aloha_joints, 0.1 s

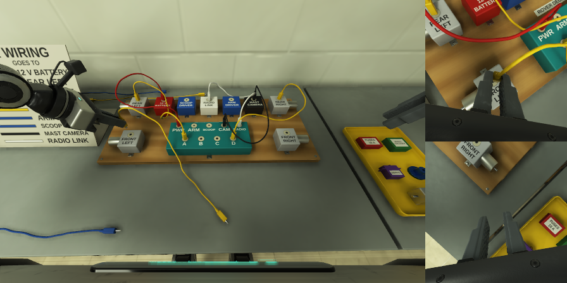R joints 87 93 -76 111 -75 87 143, 363 -395 201, 16 25 -95, 84 -54 0, 21. L joints 109 81 -120 121 91 -45 -7, 429 267 123, 41 -40 -82, -70 -72 0, 11. Torso joints 446. Base. Head 0 53. Camera 114 0 450, 60 0 -80, 0 -100 0
[1.911, 1.412, -2.099, 2.109, 1.588, -0.778, -0.119, 0.10, 1.524, 1.620, -1.320, 1.941, -1.304, 1.517, 2.488, 0.19, 0.446, 0.000, 0.000, 0.000, 0.000, 0.929]

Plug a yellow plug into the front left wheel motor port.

[1.872, 1.409, -2.116, 2.105, 1.554, -0.728, -0.118, 0.00, 1.524, 1.621, -1.320, 1.941, -1.304, 1.517, 2.488, 0.19, 0.446, 0.000, 0.000, 0.000, 0.000, 0.928]
